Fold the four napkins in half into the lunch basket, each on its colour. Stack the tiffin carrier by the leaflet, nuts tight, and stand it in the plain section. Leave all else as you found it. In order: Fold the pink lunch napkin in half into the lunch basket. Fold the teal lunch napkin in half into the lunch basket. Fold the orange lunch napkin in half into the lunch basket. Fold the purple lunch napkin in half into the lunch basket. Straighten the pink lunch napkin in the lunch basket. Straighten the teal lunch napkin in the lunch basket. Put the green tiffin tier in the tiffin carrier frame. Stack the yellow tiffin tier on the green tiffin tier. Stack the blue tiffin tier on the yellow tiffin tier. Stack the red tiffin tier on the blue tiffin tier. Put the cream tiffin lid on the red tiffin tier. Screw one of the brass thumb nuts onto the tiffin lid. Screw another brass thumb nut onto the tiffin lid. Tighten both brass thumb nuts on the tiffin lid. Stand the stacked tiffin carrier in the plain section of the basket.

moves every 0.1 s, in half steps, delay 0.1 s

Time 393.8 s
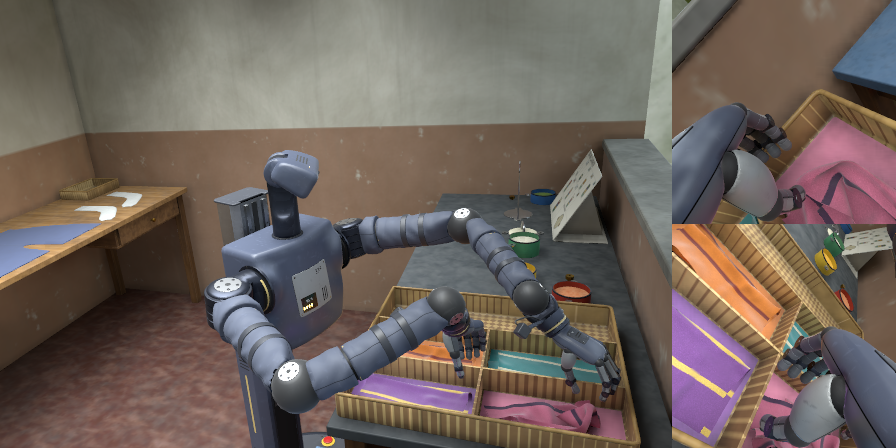C520 R552675495516599495533500594050t515514625i521580626m504579625r487580622l472582609e468651453 L615688482513598489425518563040t515480624i521426626m504426625r487425622l472423610e573630581

hold
hold
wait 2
R499500502 L499498502
hold
hold
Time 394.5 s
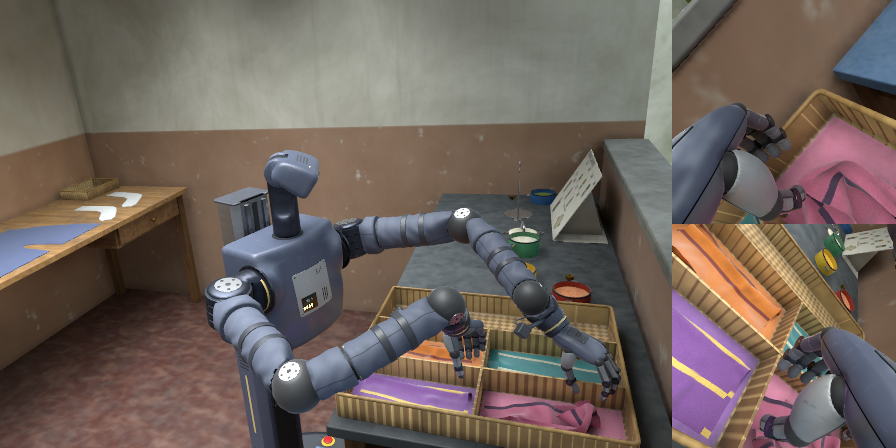C520 R552675496516599495533500594050t515514625i521580626m504579625r487580622l472582609e468651453 L615688482513598489425518564040t515480624i521426626m504426625r487425622l472423610e573630581

hold
L501514498
L504526498
L503534500
L501534498
L501532498
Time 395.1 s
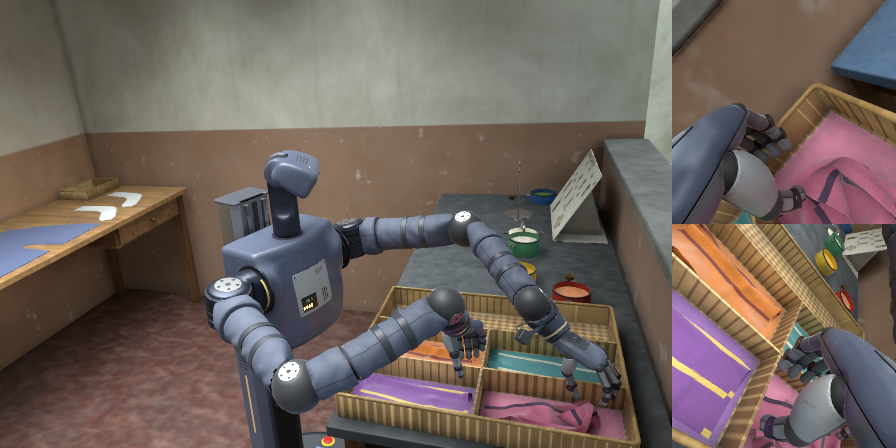C520 R552675496516599495533500594050t515514625i521580626m504579625r487580622l472582609e468651453 L615693482513598489425517564040t515480624i521426626m504426625r487425622l472423610e573632580

L501532498e497512490
L501530498
R500498500 L501526498
L503516500
hold
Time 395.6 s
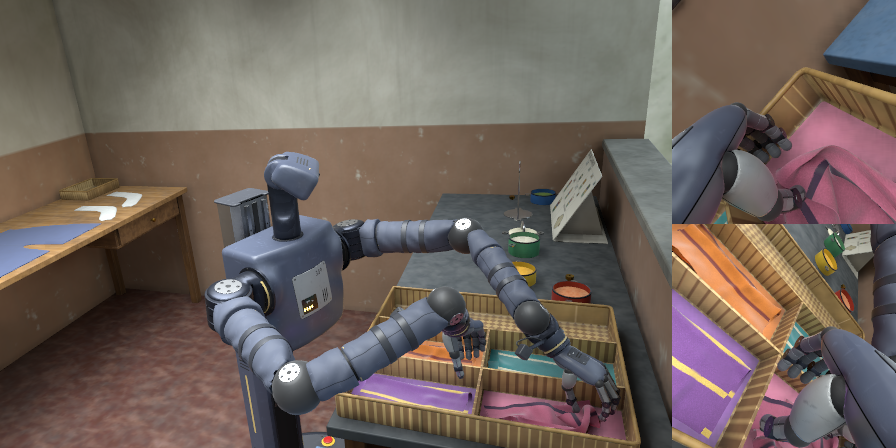C520 R552675496515599495533500594050t515514625i521580626m504579625r487580622l472582609e468652453 L616701481513598489425517564040t515480624i521426626m504426625r487425622l472423610e573636578

hold
hold
Lt500495500i500506500m500505500r500505500l500504500
L499500502
Lt500495500i500506500m500505500r500505500
Lt500496500i500506500m500505500r500505500l500504500
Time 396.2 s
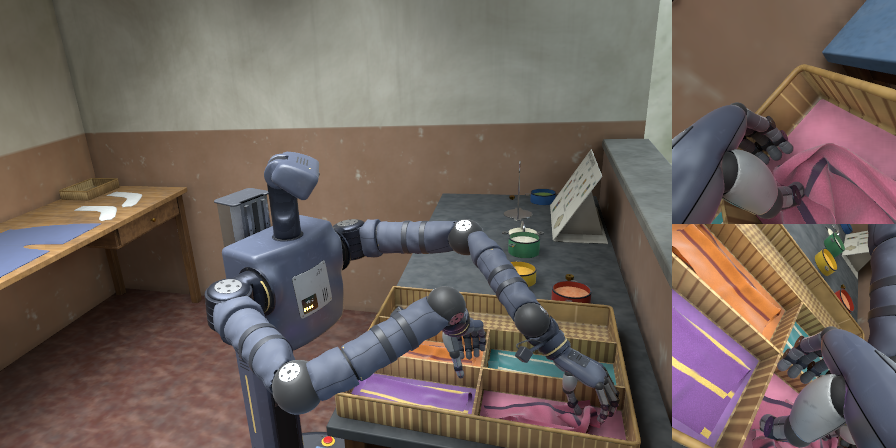C520 R552675496516599495533500594050t515514625i521580626m504579625r487580622l472582609e468651453 L616702481513598489425518564031t515476624i521431626m504430625r487429622l472427610e573637578

Lt500496500i500506500m500505500r500505500l500504500
Lt500496500i500506500m500505500r500505500l500505500
Lt500496500i500506500m500505500r500505500l500505500
Lt500495500i500506500m500505500r500505500l500506500
Li500506500m500505500r500505500l500506500
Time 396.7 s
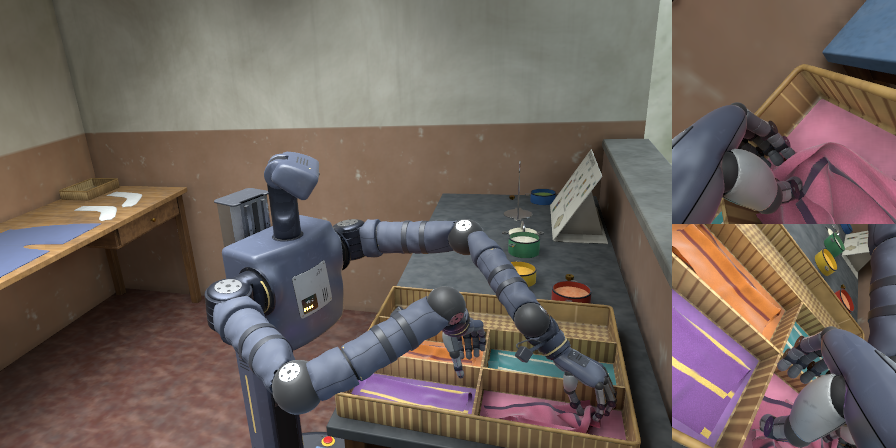C520 R552675496516599495533500594050t515514625i521580626m504579625r487580622l472582609e468651453 L616702481513598489425518564017t515471624i521440626m504437625r487437622l472433610e573637578

Lt500495500i500507500m500505500r500505500l500506500
Lt500495500i500507500m500505500r500505500l500506500
Lt500495500i500507499m500505500r500505500l500506500
Lt500495500i500507498m500505500r500506500l501507500
Lt500495500m500505500r500506500l501507499
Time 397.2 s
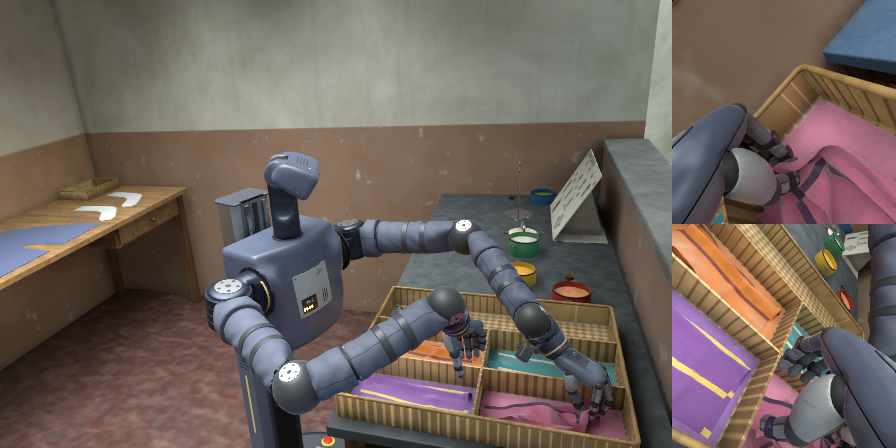C520 R552675496516599495533500594050t515514625i521579626m504579625r487580622l472582609e468651453 L616702482513598489425518564002t515464625i521449626m504445626r487444622l472443610e573637578

Lt500494500m500506500r500506500l501507499
Lt500492499m500506499r500506500
Lt501491499m500505499
Lt501491497m501502499
Lt502486495i499507497m501503498
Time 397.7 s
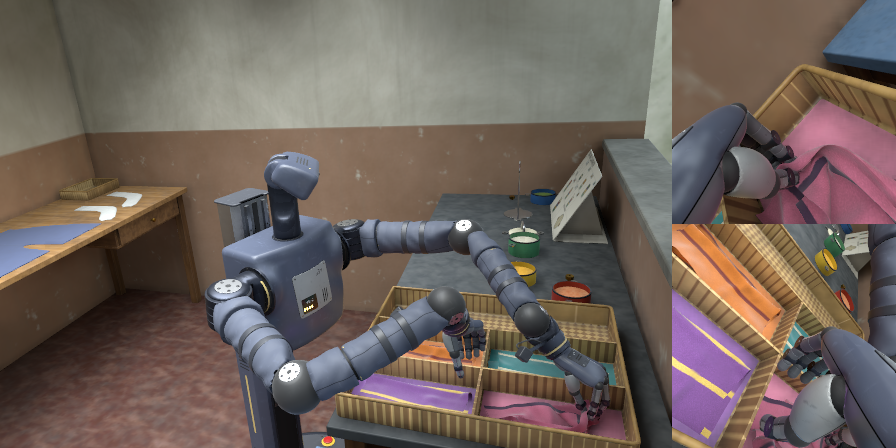C520 R552675496516599495533500594050t515514625i521579626m504579625r487580622l472582609e468651453 L616702482513598489425518564000t514463626i521450626m503451626r487453622l473451609e573637578

Lt502483494i499508497m501504497
Lt502484495i499508497m500504498
hold
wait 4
R503502500t500507500i500491500m500495500r500495500l500493500 L503494500501510498500t503482494i498510497m501505498
R506504499i500490500 L504486498504522495500t503481493m501505497
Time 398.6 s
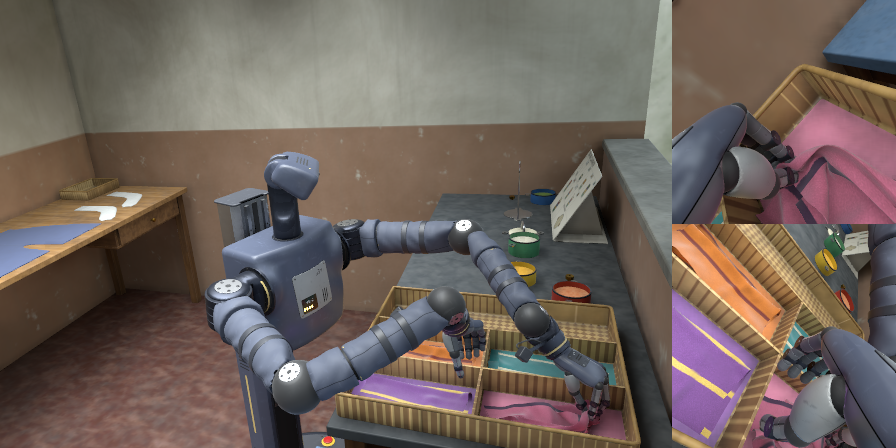C520 R552675496516599495533500594050t515514625i521579626m504579625r487580622l472582609e468651453 L616702481513598489425517564000t514461625i522450626m504450626r487453622l473451609e573637578

R509506502500500503500i500494500m500495500r500495500l500494500 L507482500503528492500
R509506502t500505500i500497500m500495500r500495500l500495500 L506482499502528494500
R510504500t500502500i500498500m500499500r500495500 L506484499502528494500
R510504497t500507498i500495499m500498499 L506484499502528494500
R510504497502500501500t500503499i500498500m500499500 L506484499503528492500e504498505
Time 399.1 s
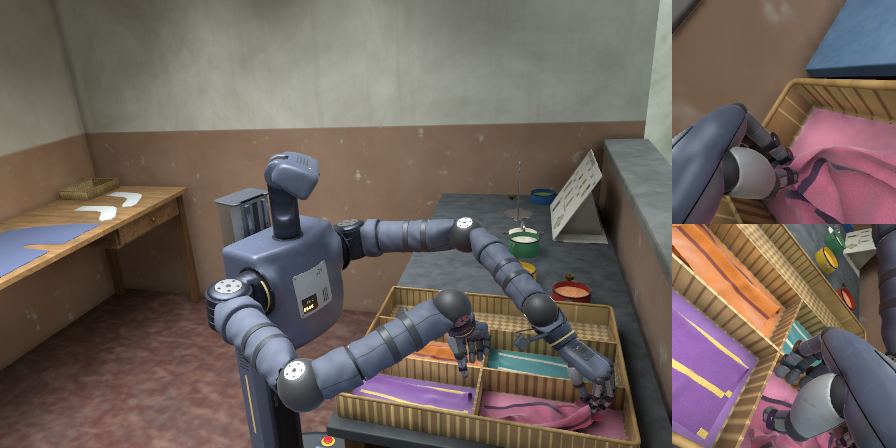C520 R554676496514599495533500594033t515522625i521570626m504572625r487571622l472572609e470652454 L618698481516598488445519581000t513461625i521450625m504450626r487453622l473451609e574637582

R510506500500500503500t500501500i500501500m500497500 L504484498503528492500
R510506500i500502500 L504482498502528494500
R511506498500500503500 L507486500502528494500
R514508498502500504500 L508486499504528491500
R518512499502500504500 L508490499507528488500
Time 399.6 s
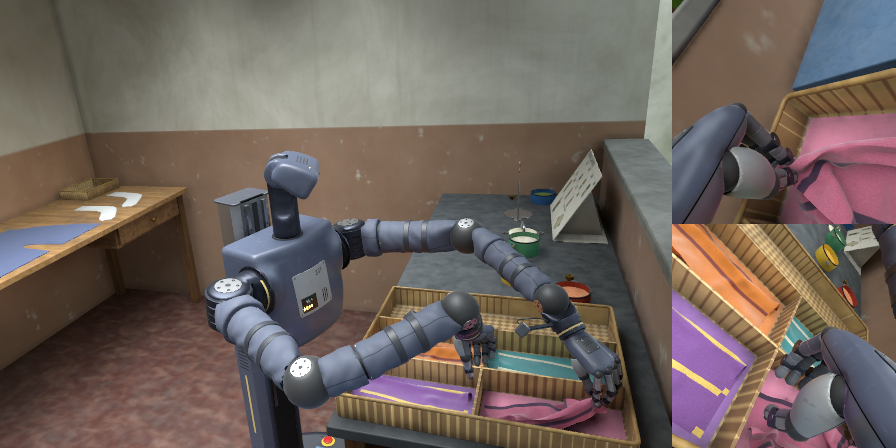C520 R557678495512599496533500594030t515524625i521569625m504569625r487570622l472572609e473652456 L619693481519597486469520593000t513461625i521450625m504450626r487453622l473451609e575638583

R520514497502500504500 L507490498508528486500
R522512497504500505500 L506492499508528486500
R524512495502500507500 L507492498508530486500
R522512497501500506500 L508492499508530486500
R521514496502500504500 L507494498508530486500
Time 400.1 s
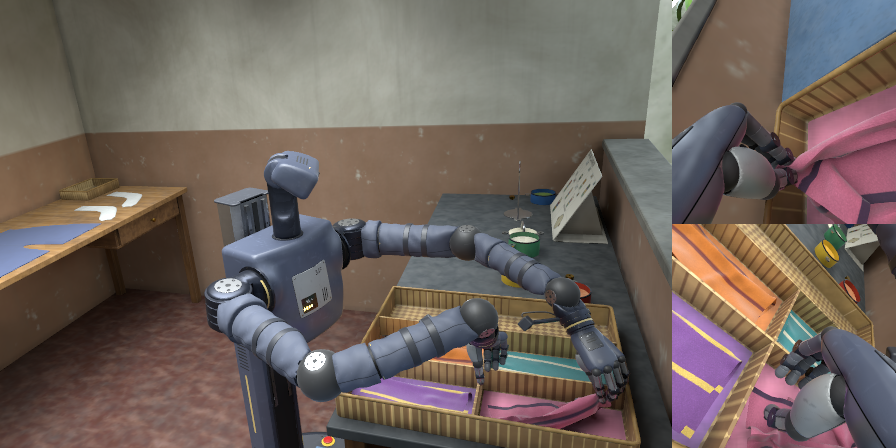C520 R563682494507600498533499594030t515524625i521569625m504569625r487570622l472572609e479652461 L622691480527595487497515599000t513461625i521450625m504450626r487453622l473451609e574642581

R521514496504500505500 L507492498508528486500
R521512498504500505500 L507492498508528486500
R521512498501500506500 L507492498508528486500
R522512497501500506500 L508492499508528486500
R520512497502500504500 L508492499508528486500
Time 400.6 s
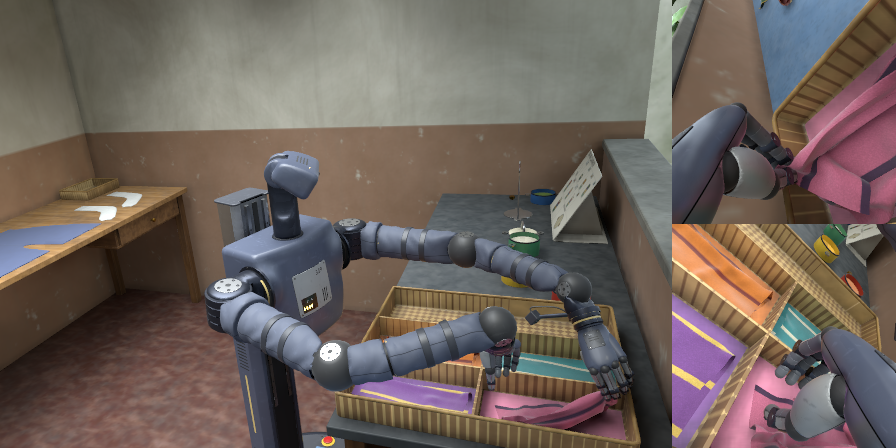C520 R568685494501600501533499594030t515524625i521569625m504569625r487570622l472572609e485652467 L624689479536592485525506597000t513461625i521450625m504450626r487453622l473451609e572645576

R511508498 L503494500506518492500
L500496500
R500500500500500500500
hold
hold
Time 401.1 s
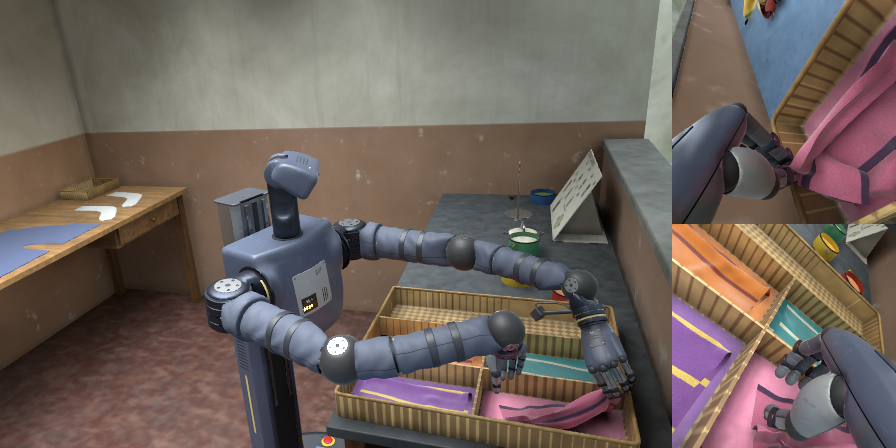C520 R570687493500600502533498594030t515524625i521569625m504569625r487570622l472572609e489651471 L625688479539591484535502594000t513461625i521450625m504450626r487453622l473451609e570644571

hold
R510512493498500493500t500509500i500493500m500492500r500491500l500491500
R522524487494500485500t500504499i500497500m500499500r500494500l500495500
R529532484493500482500t501518495i500492498m500496498r500494500l501495500
R529532482493500482500t500504500i500496500m500495500r500495500l501495500
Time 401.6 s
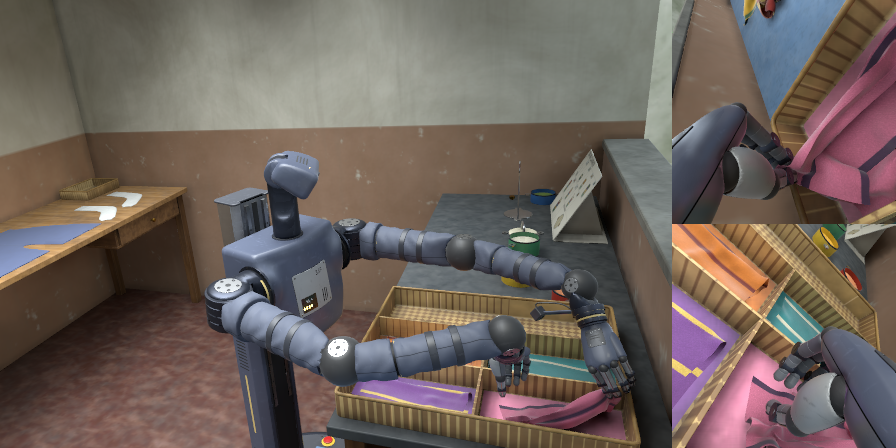C520 R574690492507600499533499595020t515530624i521565625m504565625r487564622l472566609e489652471 L625688479539591484535501594000t513461625i521450625m504450626r487453622l473451609e570644571

R526530482493500482500t500500501m500496501 L500500500
R526528482494500481500t499496502m500497501e495510496
R526530485494500481500t500499500
R524530485495502484500t502518494i500491497m500495498
R515526494497500490500t500502500i500497500m500497500
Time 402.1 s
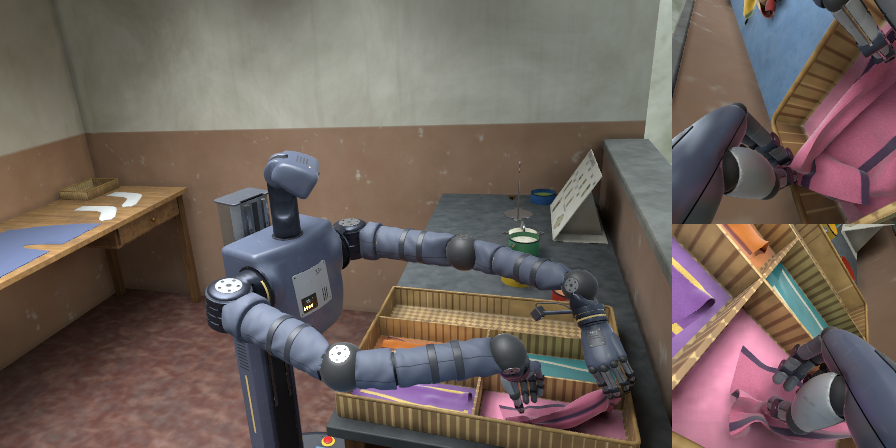C520 R582698487523597494532498595012t515534624i521561625m504561625r487559622l473561609e489656472 L625688479539591484535501594000t513461625i521450625m504450626r487453622l473451609e570644571

R504518498498500496500t501510497i500495499m500497499
R502516501t499492503i500502502m500500501
R500516500t500506498i500497499m500498499r500495500l500497500
R500516500t499493503i500502501m500501501r500499500l499500500
R500514500
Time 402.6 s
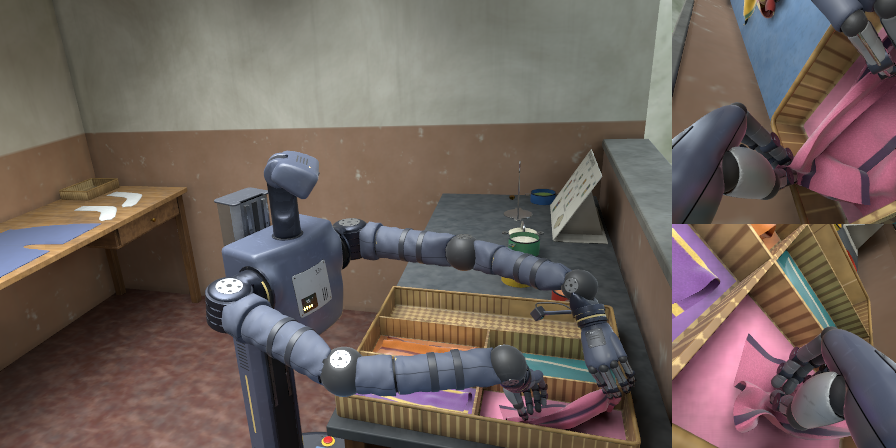C520 R583704486526596493533498595000t515542622i521556625m504557625r487557622l473560609e488659472 L625688479539591484535501594000t513461625i521450625m504450626r487453622l473451609e570644571

R500516500t500493502l500502500
R502516501r500501500
R501510506t500499500
R502502511
R500502513
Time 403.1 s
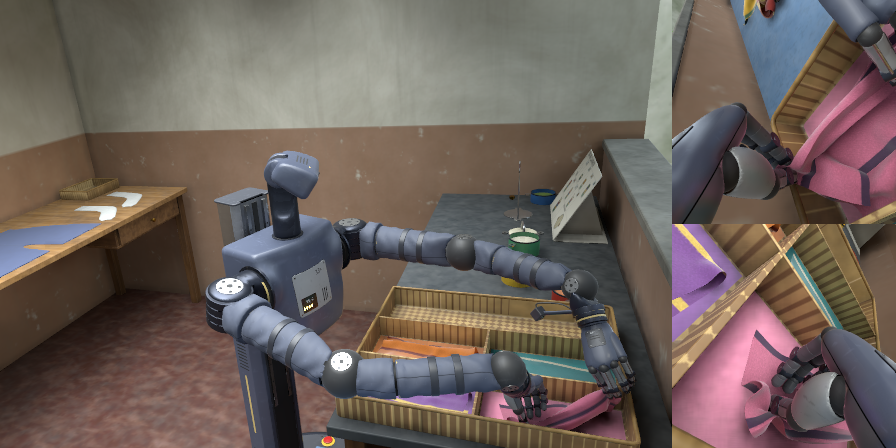C520 R583707487526596493533498595008t515535624i521558625m504558626r487558622l472561609e489661473 L625688479539591484535501594000t513461625i521450625m504450626r487453622l473451609e570644571

R500500513
R502500511i500501500
R502500511
R502500511
R500500513
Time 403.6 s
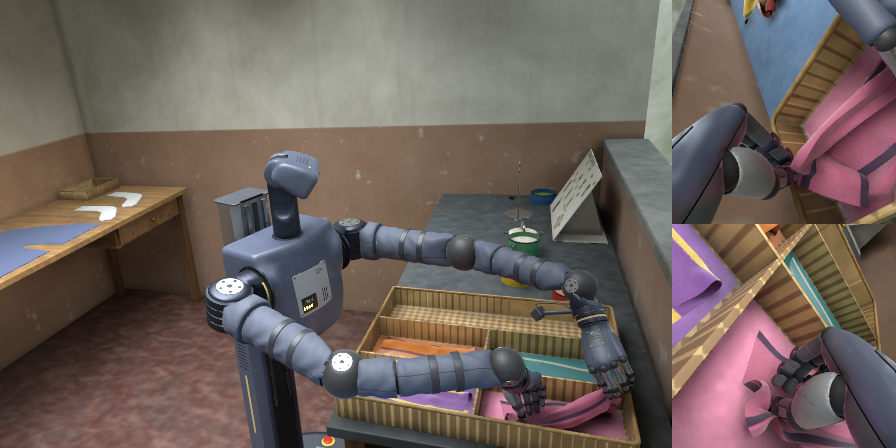C520 R584707490526596493533499595008t515535625i521558625m504558626r487558622l472561609e489661474 L625688479539591484535501594000t513461625i521450625m504450626r487453622l473451609e570644571

R502500514
R502500514t501501499
R503500512
R503500512
R503500512
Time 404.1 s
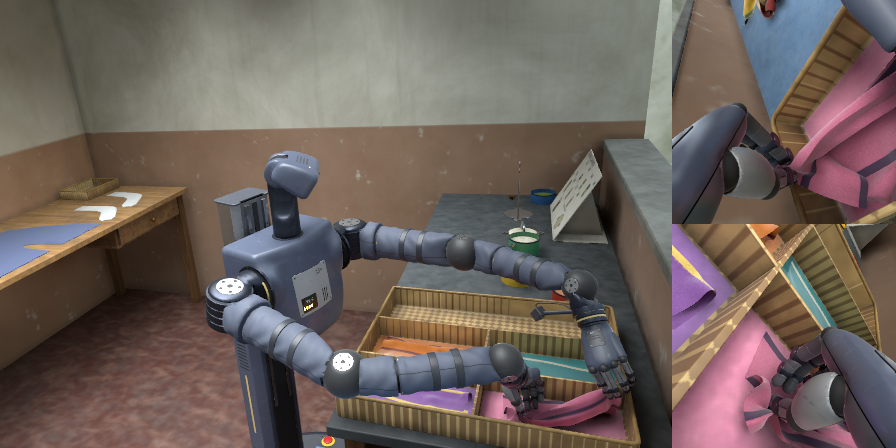C520 R584707493526596493533499595008t515536624i521558625m504558626r487558622l472561609e489662474 L625688479539591484535501594000t513461625i521450625m504450626r487453622l473451609e570644571

R500498513t500500501
R500498513
R500500513
R500500513
R500498513
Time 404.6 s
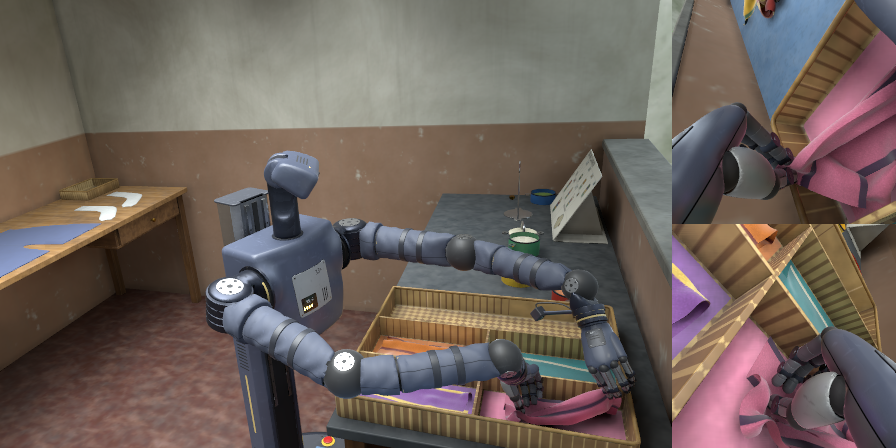C520 R585707497526596493533499595008t515535625i521558625m504558626r487558622l472561609e490662475 L625688479539591484535501594000t513461625i521450625m504450626r487453622l473451609e570644571

R501492508
R499486504
R497484500
R496482499
R488476493502500504500
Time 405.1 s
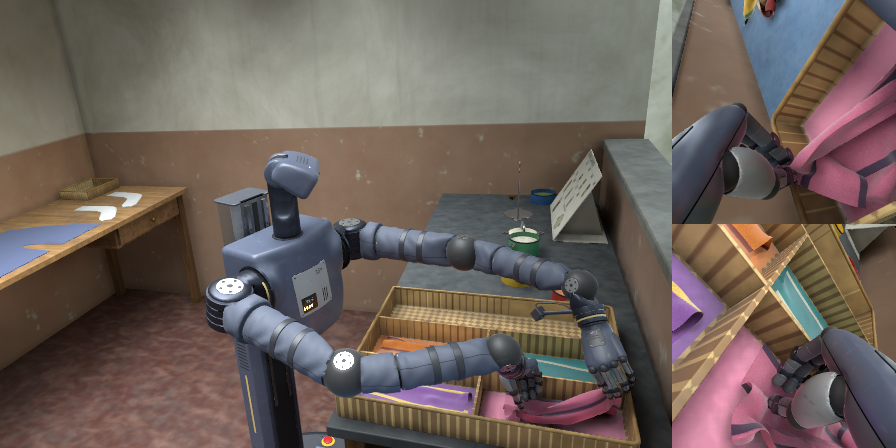C520 R585704498526596493533499595008t515536625i521558625m504558626r487558622l472561609e490661475 L625688479539591484535501594000t513461625i521450625m504450626r487453622l473451609e570644571

R478470489502500507500e490480480
R474466488504500508500
R474464488503500510500
R476466489503500510500
R474466491503500510500
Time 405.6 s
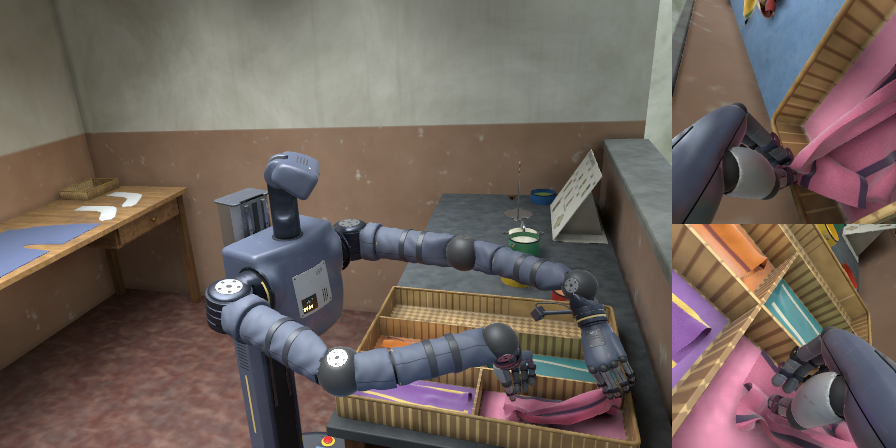C520 R579696496519598495533499595008t515536625i521558625m504558626r487558622l472561609e487657470 L625688479539591484535501594000t513461625i521450625m504450626r487453622l473451609e570645571

R473468490504500508500
R474470488504500508500
R483482492
R494492498500500503500
hold
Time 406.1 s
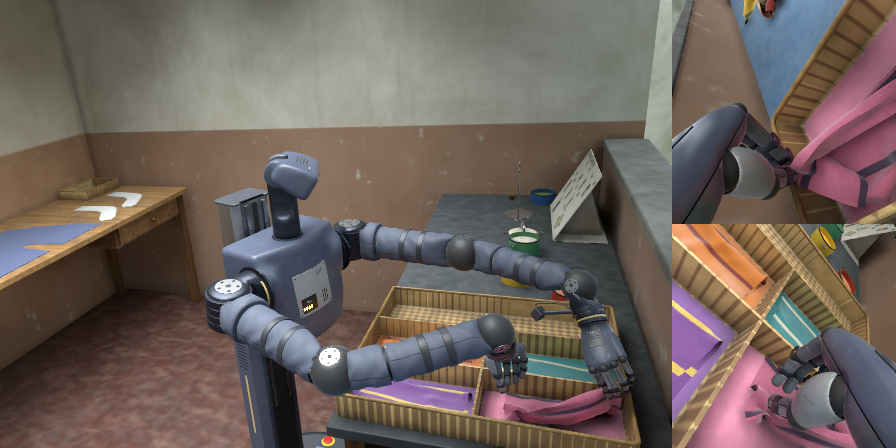C520 R573689493514599497533498594008t515536625i521558625m504558626r487558622l472561609e485654467 L625688479539591484535501594000t513461625i521450625m504450626r487453622l473451609e570645571

hold
R504512495t500496500i500504500m500504500r500504500l500503500
R508524489498500499500t500488500i500512500m500512500r500512500l500510500
R510530487500500497500t500488500i500512500r500512500l500510500
R511528488500500497500l500509500
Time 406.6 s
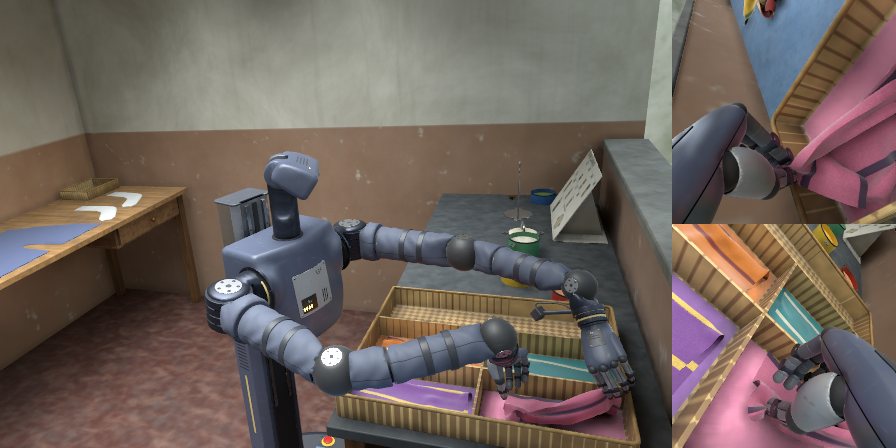C520 R574692492514599497533499594021t515529625i521565625m504566625r487566622l472567609e485655468 L625688479539591484535501594000t513461625i521450625m504450626r487453622l473451609e570645571

R511526488500500497500l500504500
R510524490
R510524487500500497500
R507524488
R503522492498500499500
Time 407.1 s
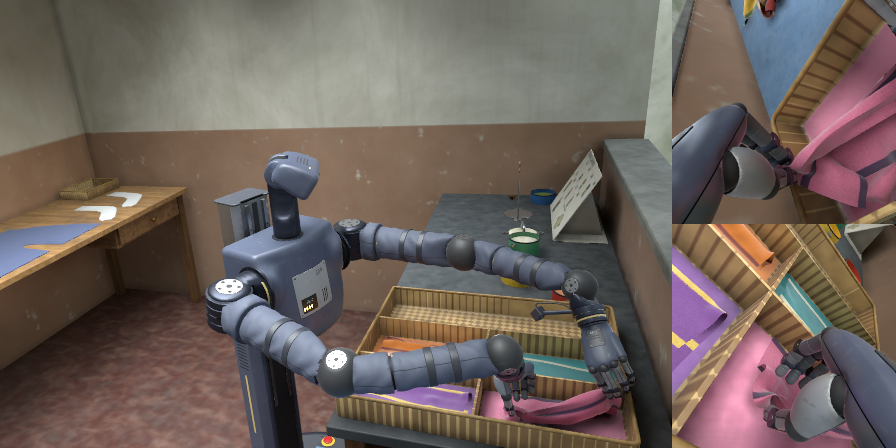C520 R577699489516599497533498594032t515523625i521571625m504570626r487571622l472573609e487658470 L625688479539591484535501594000t513461625i521450625m504450626r487453622l473451609e570645571

R501518498
R502516501
R500516500
R500514500
R498514499
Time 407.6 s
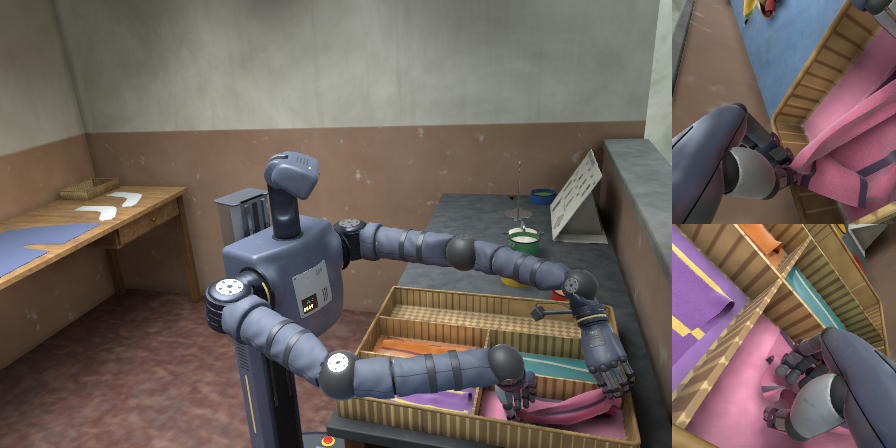C520 R577704488516599496533498595032t515523625i521571625m504570626r487571622l472573609e487660471 L625688479539591484535502594000t513461625i521450625m504450626r487453622l473451609e570645571

R499516502
R499516502e498502499
hold
hold
Rt500499500
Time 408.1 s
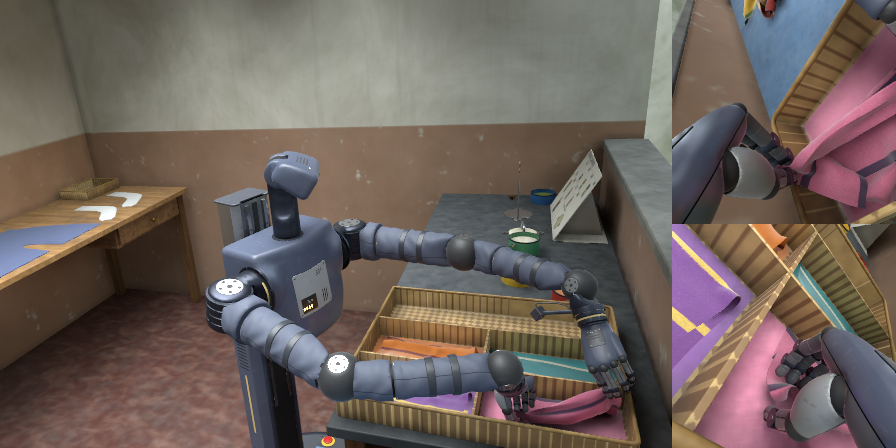C520 R577707488516599496533498595032t515523625i521571625m504570626r487571622l472573609e487661471 L625688479539591484535501594000t513461625i521450625m504450626r487453622l473451609e570644571

hold
Rt500506500i500496500m500495500r500495500l500496500
Rr500494500l500495500
Ri500495500m500494500r500494500l500495500
Rt500506500i500495500m500494500r500494500l500495500
Rt500505500i500495500m500494500r500494500l500495500
Rt500505500i500495500m500494500r500494500l500495500
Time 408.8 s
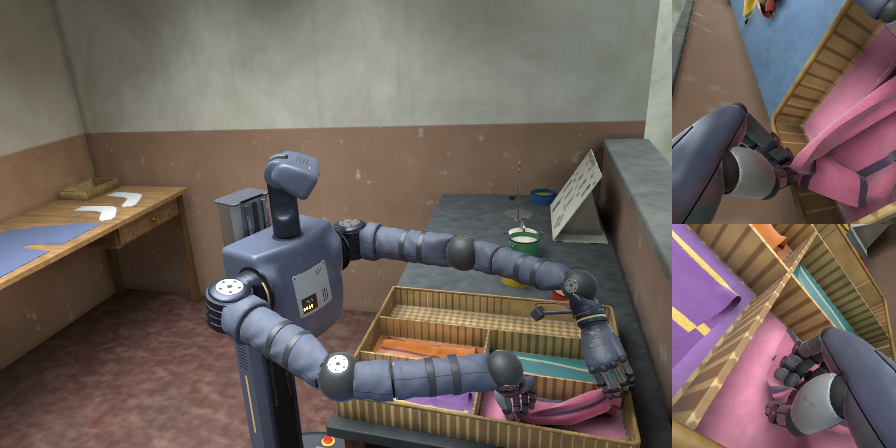C520 R577707488516599496533498595021t515529625i521566625m504564626r487564622l472567609e487661471 L625688479539591484535501594000t513461625i521450625m504450626r487453622l473451609e570644571

Rt500506499i500495500m500494499r500494500l500495500
Rt500506499i500495500m500494499r500494500l500495500
Rt500505500i500495500m500495500r500494500l500495500
Rt500504500i500495500m500495500r500494499l501495500
Rt500504500i500495500m500495500r500494499l501495500
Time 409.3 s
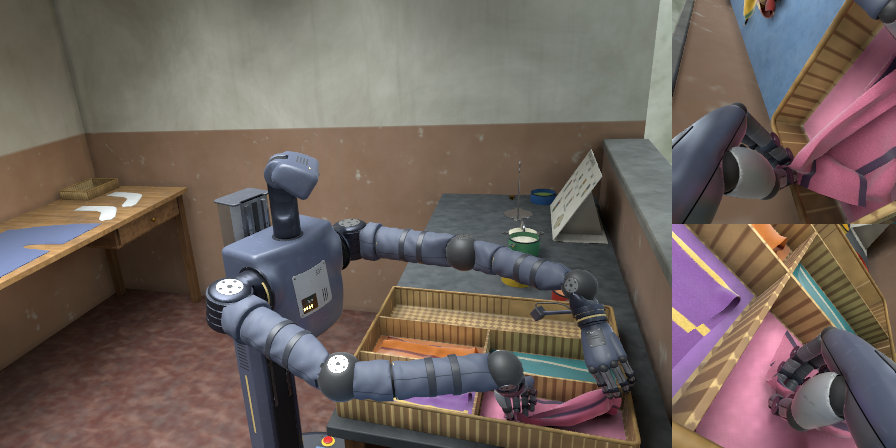C520 R577707488516599496533498595005t515536624i521558625m504555625r487555622l472559609e487661471 L625688479539591484535502594000t513461625i521450625m504450626r487453622l473451609e570644571

Rt500506500i500494500m500494500r500494500l500495500
Rt500507499i500494499m500494499l500495500
Rt500507499i500493499m500494499l500495500
Rt500505499m500497499l500496500
Rt501509497i500495498m500497498
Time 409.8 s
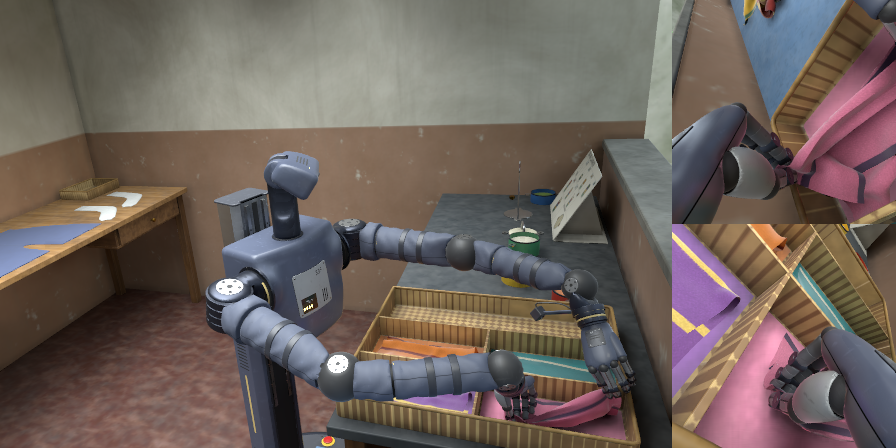C520 R577707488516599496532498595000t515538626i521553626m504551627r487547622l472552609e487661471 L625688479539591484535502594000t513461625i521450625m504450626r487453622l473451609e570644571

Rt501515495i500493497m500495497
Rt501517494i499493497m500494497
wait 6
Rt502519493i500492497
Rt502520493m501494497
hold
hold
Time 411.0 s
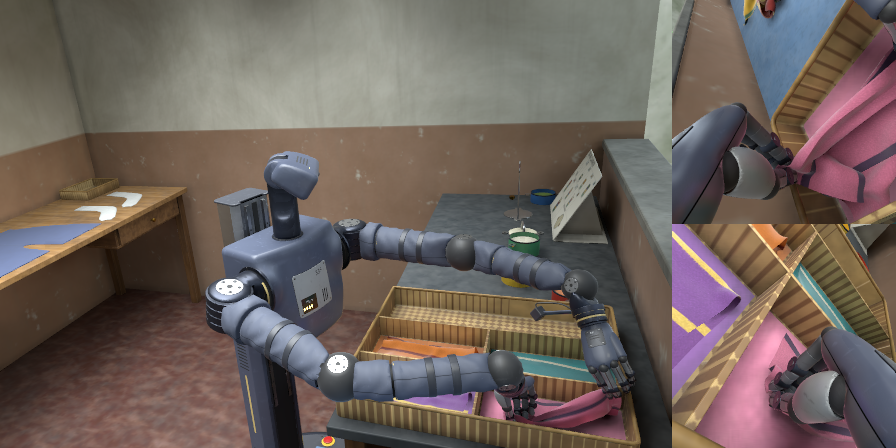C520 R577707488516599496533498595000t514538625i522550625m503549626r487547622l472549609e487661471 L625688479539591484535501594000t513461625i521450625m504450626r487453622l473451609e570644571

R499496502t502520493
R496488502 L500498500
R496480502 L498496499
R496478505t502516495i499494498m501495498 L498494499
R496478505t501512497i499496499m501496499 L498494499
R496480505 L500496497
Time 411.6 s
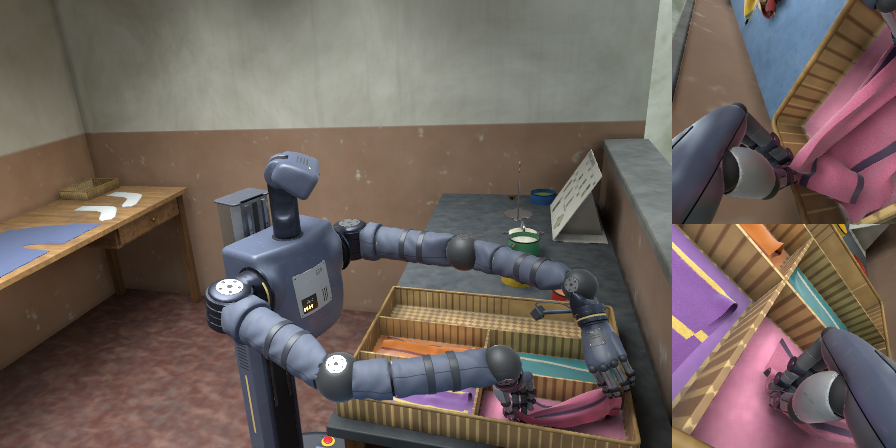C520 R576704489516599496533498595000t514539625i522550625m504549626r487547622l472549609e486660470 L625687479539591484535501594000t513461625i521450625m504450626r487453622l473451609e570644571

R498480503m500496498
R496480505 L497496498
R495472506 L496486499
R495466506502500501500 L494478501500500497500
R495462506500500503500 L496474499e503480510
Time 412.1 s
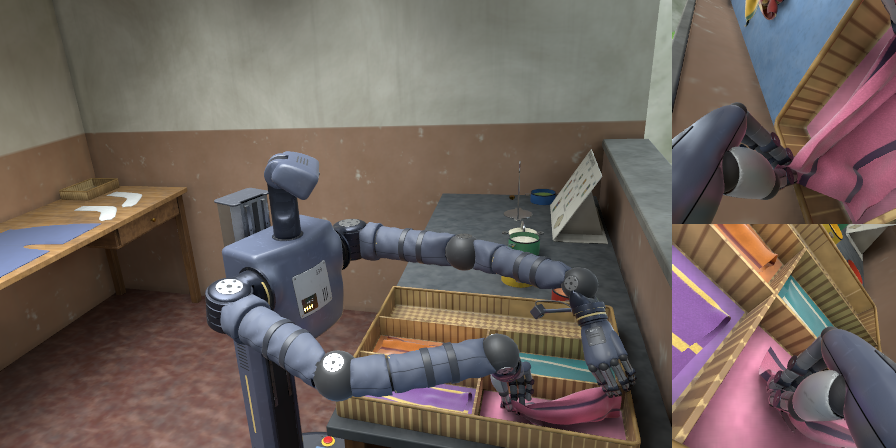C520 R575698490516599496533498595000t514539626i521551626m503550627r487547622l472549609e485658468 L624686479539591484535501594000t513461625i521450625m504450626r487453622l473451609e569643570

R494460508500500503500 L497474500
R494462508500500503500 L497474498
R494464505 L494478498
R495462506500500503500 L495474496498500499500
R495462506502500504500 L497474500
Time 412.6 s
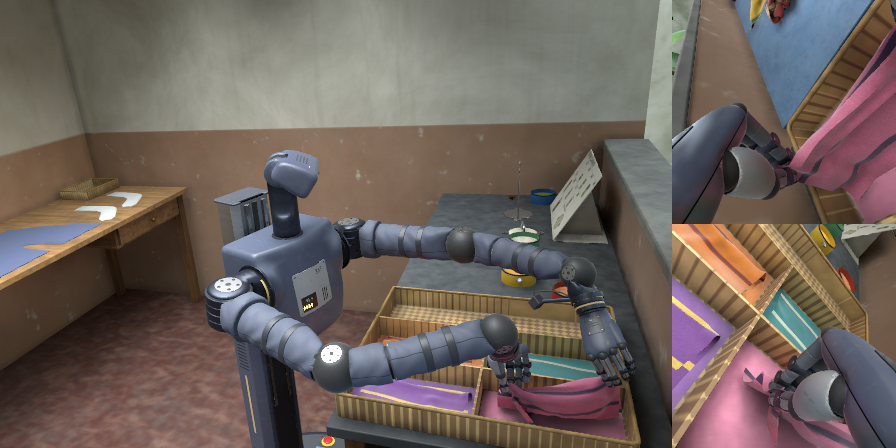C520 R574688492514599497533499595000t514539626i521551626m503550627r487547622l472549609e486653468 L623679478540590484535501594000t513461625i521450625m504450626r487453622l473451609e570639571

R494462508 L497474500
R495462506 L496476499
R496462505500500503500 L494478498501500498500
R495462506502500504500 L494478498
R494460508e503474500 L496476499
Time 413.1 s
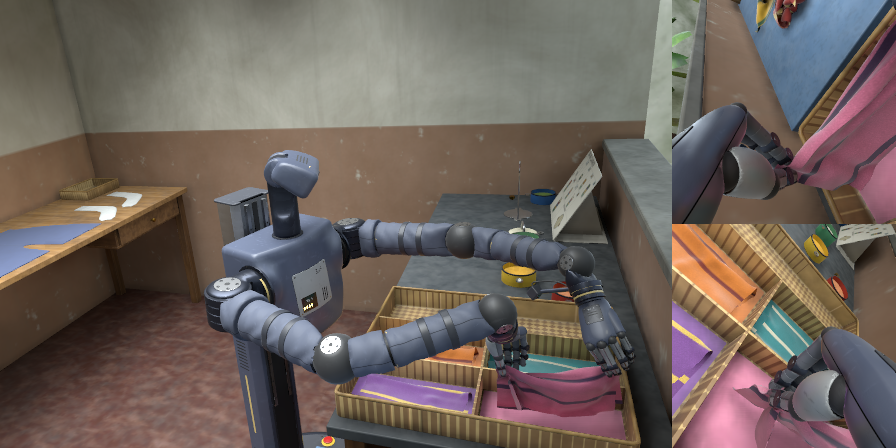C520 R573678493511599498533498594000t514539626i521551626m503550627r487547622l472549609e486648468 L622672478540590484535501594000t513461625i521450625m504450626r487453622l473451609e570636572

R494462505500500503500e502474501 L496476499498500499500
R494462505500500503500e500474503 L496474499
R495464506 L496474499
R495464506500500503500 L496476499e497482498
R494464505 L497478498e496482499
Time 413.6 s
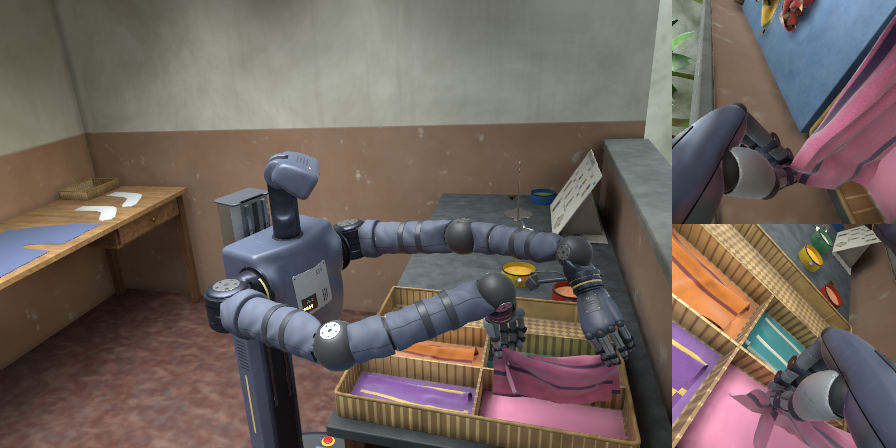C520 R571668495509600498533498594000t514539626i521551626m503550627r487547622l472549609e487641469 L621666478541590483535501594000t513461625i521450625m504450626r487453622l473451609e569633572

R496478505502500501500 L498486499500500497500e497490500
R498492503
L500500500500500500500
hold
hold
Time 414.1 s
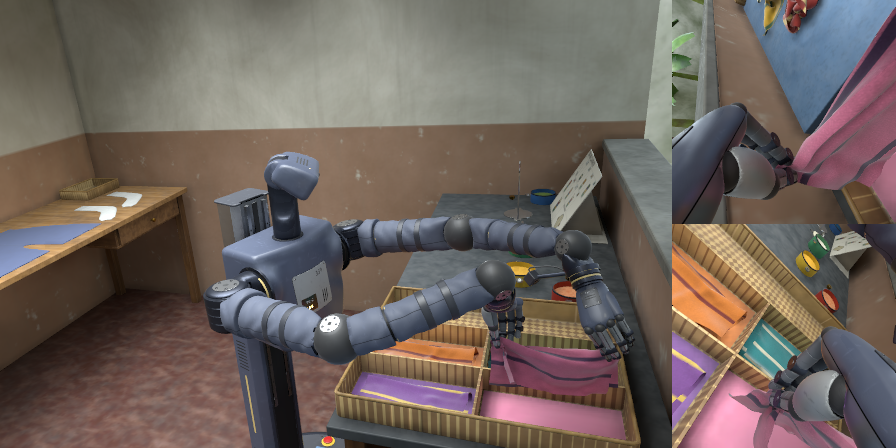C520 R570663496508600499533498594000t514539626i521551626m503550627r487547622l472549609e487638470 L621663477542589483535501594000t513461625i521450625m504450626r487453622l473451609e569631572

hold
hold
hold
hold
R500500500
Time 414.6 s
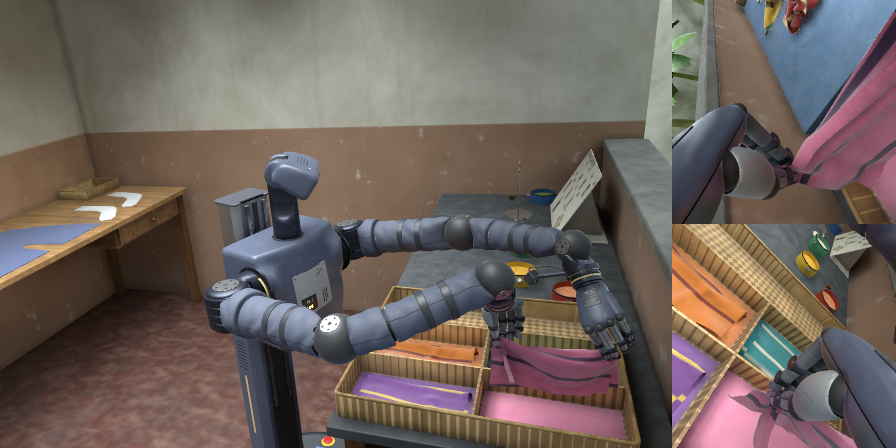C520 R570663496508600499533498594000t514539626i521551626m503550627r487547622l472549609e487638470 L621663477542589483535501594000t513461625i521450625m504450626r487453622l473451609e569631572

hold
R497500500 L502500501
R493500502
R492498501 L501500498
R493498502 L501498498
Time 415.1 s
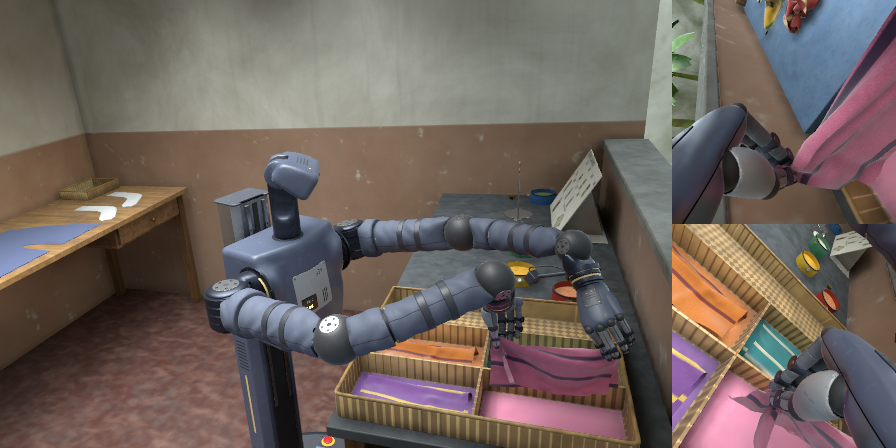C520 R570663496508600499533498594000t514539626i521551626m503550627r487547622l472549609e487639469 L621663477542589483535501594000t513461625i521450625m504450626r487453622l473451609e569631572

R493500502
R493500502 L503500500
hold
hold
Rt501512496i499494498
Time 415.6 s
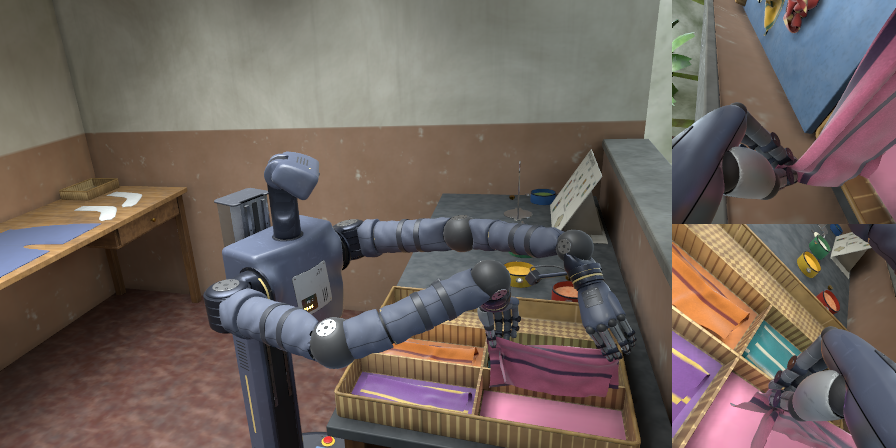C520 R568663497508600499533498594000t514539626i521551626m503550627r487547622l472549609e486639468 L622663477542589483535501594000t513461625i521450625m504450626r487453622l473451609e568631571

Rt501514496m501495498
Rt502515495i499493497m501494497
Rt502517495i499492497
Rt502517494
Rt502517494i499490496m501493496
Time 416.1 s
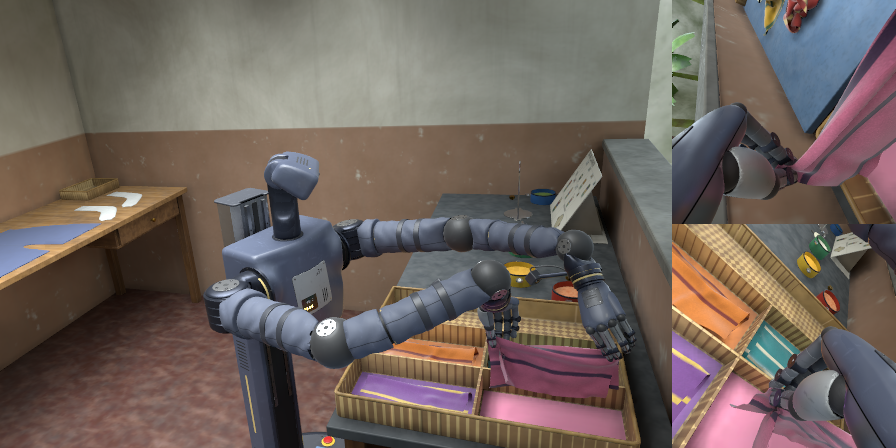C520 R568663497508600499533498594000t515540625i521552626m504550627r487547622l472549609e486639468 L622663477542589483535501594000t513461625i521450625m504450626r487453622l473451609e568631571

Rt502518493i499489496
hold
hold
hold
hold
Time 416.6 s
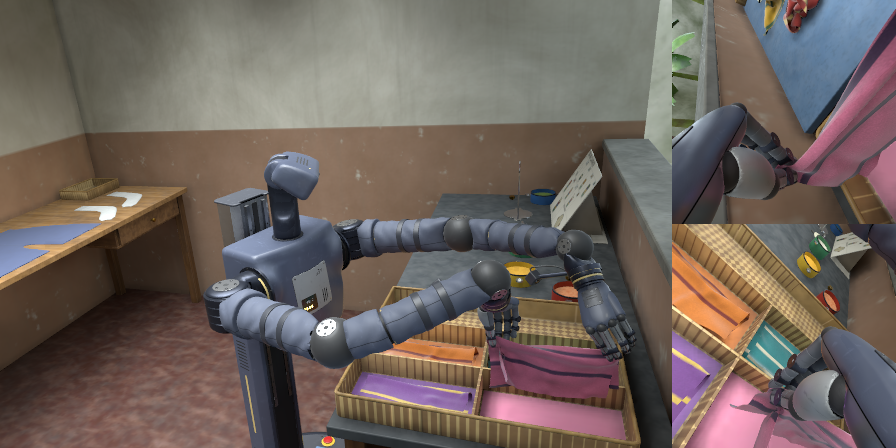C520 R568663497508600499533498594000t515541625i522552626m504550627r487547622l472549609e486639468 L622663477542589483535501594000t513461625i521450625m504450626r487453622l473451609e568631571

R496508489500500503500 L498508489498500496500
R493516480501500506500 L494516478498500493500
R490520473502500507500 L492522471497500490500
R492520471 L494522471497500490500
R492520474502500504500 L496522475497500490500
